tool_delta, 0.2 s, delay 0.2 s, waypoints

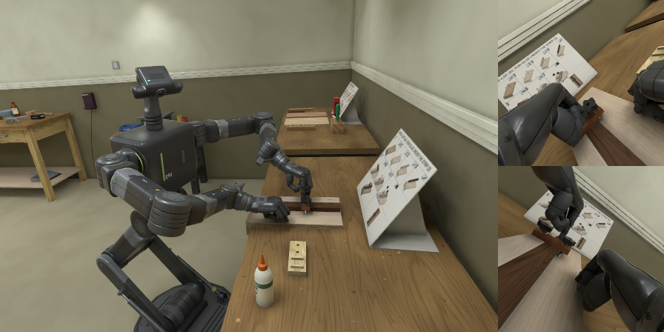R 85 581 934, 55 84 0, 83 -54 -16, 0, tips 21 44 80, 17 51 125, 6 44 75, -10 40 67, -23 39 60. L 164 531 1011, 22 94 -27, -77 33 54, 0, tips 21 -44 80, 18 -45 124, 6 -44 74, -10 -40 66, -23 -39 60. Base. Camera 1466, -3 37 93, 100 7 0

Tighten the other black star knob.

R499495506503500500500t500500500i500500499m500500500r501500500l500500501 L501495488499500499500t500500500i499499501m500500500r500500500l500500501 B500500500
